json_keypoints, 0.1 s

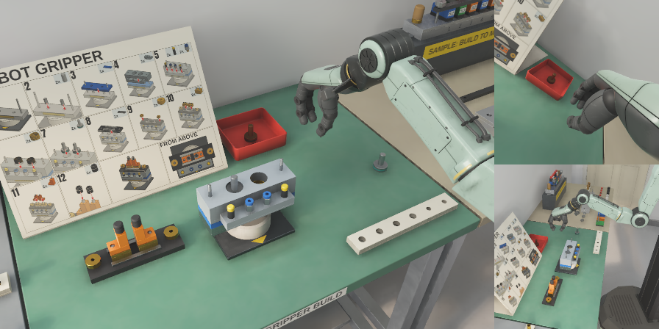R 609 -134 936, 8 -3 -100, 95 -31 8, 27, tips 19 33 149, 31 79 150, 9 79 150, -13 48 80. Camera 150 548 1524, 52 -54 -66, -72 -69 -1
{"arm": {"points": [599.6, -130.6, 1056.0, 586.4, -126.4, 934.4, 631.2, -141.0, 938.3], "thumb": [19.4, 32.7, 148.6], "index": [30.9, 79.1, 150.0], "middle": [8.5, 79.1, 149.9], "ring": [-13.5, 48.4, 79.7]}}

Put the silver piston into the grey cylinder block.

{"arm": {"points": [551.8, -152.7, 1054.9, 537.4, -148.4, 933.5, 582.5, -163.1, 937.0], "thumb": [19.4, 32.3, 148.3], "index": [30.6, 79.7, 149.4], "middle": [8.6, 79.0, 149.9], "ring": [-13.5, 47.9, 79.5]}}
